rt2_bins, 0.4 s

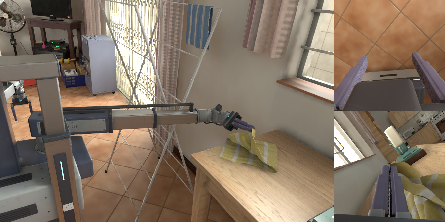R -395 -886 862, -98 4 21, -11 74 -66, 2. L 654 -42 577, 0 0 -100, 0 -100 0, 80. Camera -990 -148 1343, 78 -45 -43, -47 -88 5

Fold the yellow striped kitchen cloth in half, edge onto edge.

0 127 116 131 147 130 129 255 128 128 128 128 128 128 0
